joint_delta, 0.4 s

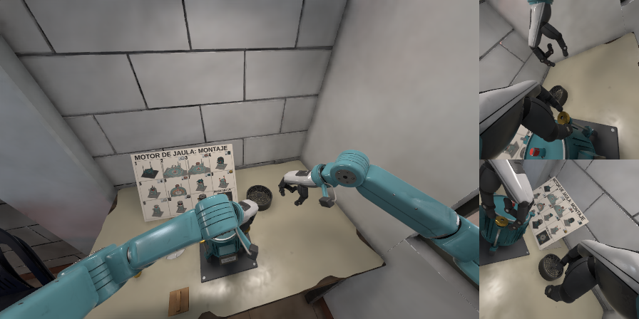R joints 46 50 -44 115 60 -68 8, 469 -188 987, 0 1 -100, 75 66 0, 23, tips 15 20 124, 15 73 126, 6 43 74. L joints 44 13 -64 119 20 -91 41, 385 -35 959, 1 0 -100, -83 55 0, 18, tips 15 -23 124, 16 -70 126, 6 -43 73. Torso joints 365. Base. Camera 135 -3 1432, 77 -3 -63, -4 -100 0

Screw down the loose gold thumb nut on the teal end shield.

R500500500500500500500499t500500500i500500500m500500500 L497505501505500501500496t500496500i500504500m500500500 B500500500
